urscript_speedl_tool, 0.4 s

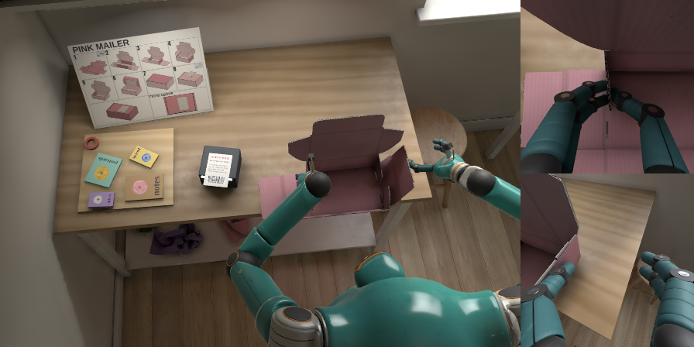R 462 1357 720, -40 58 71, 87 0 50, 95, tips 0 -56 146, 12 55 147, -12 55 147. L 117 1428 670, -2 87 49, 100 0 5, 0, tips 0 9 144, 12 -6 146, -12 -3 146. Base. Camera 2286, -2 90 44, 100 3 0

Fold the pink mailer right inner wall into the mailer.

speedl(in_tool([0.048, -0.119, 0.002, -0.33, -0.18, 0.26]), a=5) # right
rq_move(160) # right
set_thumb([0.000, 0.073, -0.004]) # right
set_index([0.000, -0.057, -0.002]) # right
set_middle([0.000, -0.059, -0.002]) # right
speedl(in_tool([0.000, 0.000, 0.000, 0.00, 0.00, 0.00]), a=5) # left
rq_move(255) # left
set_thumb([0.000, 0.000, 0.000]) # left
set_index([0.000, 0.000, 0.000]) # left
set_middle([0.000, 0.000, 0.000]) # left
set_base([0.000, 0.000, 0.000])
